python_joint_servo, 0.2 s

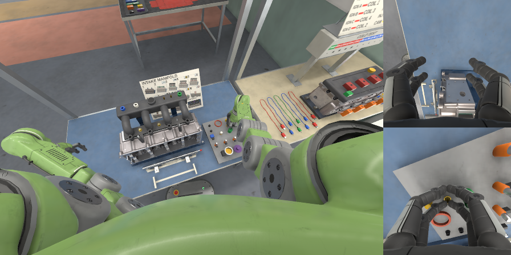R joints 21 33 3 32 157 85 -39, 528 -362 23, -5 4 -100, -99 12 5, 0, tips 18 -7 146, 18 6 146, -18 9 147, -18 -7 146. L joints 52 -16 67 56 129 136 -92, 335 517 237, 0 -1 -100, 98 18 0, 84, tips 18 50 146, 18 -50 147, -18 -50 147, -18 50 147. Torso joints 811. Base. Camera 95 -8 917, 45 -6 -89, -14 -99 0
right.servo_j([0.364, 0.581, 0.055, 0.551, 2.734, 1.478, -0.675])
right.gripper.move(0.000)
right.move_thumb(0.018, -0.007, 0.146)
right.move_index(0.018, 0.006, 0.146)
right.move_middle(-0.018, 0.009, 0.147)
right.move_ring(-0.018, -0.007, 0.146)
left.servo_j([0.903, -0.285, 1.166, 0.981, 2.255, 2.374, -1.608])
left.gripper.move(0.084)
left.move_thumb(0.018, 0.050, 0.146)
left.move_index(0.018, -0.050, 0.147)
left.move_middle(-0.018, -0.050, 0.147)
left.move_ring(-0.018, 0.050, 0.147)
torso.move(0.811)
base.move(0.000, 0.000, 0.000)

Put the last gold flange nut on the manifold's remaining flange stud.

right.servo_j([0.362, 0.517, 0.119, 0.615, 2.701, 1.559, -0.703])
right.move_thumb(0.018, -0.004, 0.145)
right.move_index(0.018, 0.002, 0.144)
right.move_middle(-0.018, 0.004, 0.145)
right.move_ring(-0.018, -0.003, 0.145)
left.servo_j([0.904, -0.286, 1.167, 0.982, 2.255, 2.375, -1.609])
